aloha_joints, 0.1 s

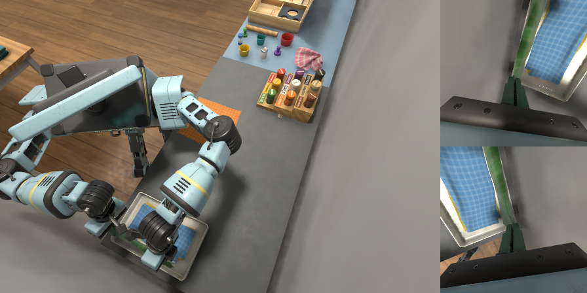R joints 140 0 -91 78 87 -100 16, 548 35 172, 32 -18 -93, 81 -46 36, 2. L joints -29 143 67 83 108 -67 -77, 647 205 174, 32 -18 -93, -81 46 -37, 2. Torso joints 326. Base. Camera 647 416 927, -45 0 -89, 9 100 -4
[-0.502, 2.505, 1.174, 1.454, 1.886, -1.171, -1.336, 0.02, 2.450, -0.001, -1.580, 1.365, 1.521, -1.738, 0.283, 0.02, 0.326, 0.000, 0.000, 0.000]

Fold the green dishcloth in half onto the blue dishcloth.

[-0.527, 2.503, 1.167, 1.462, 1.863, -1.118, -1.326, 0.03, 2.433, 0.004, -1.606, 1.384, 1.479, -1.718, 0.300, 0.03, 0.326, 0.000, 0.000, 0.000]
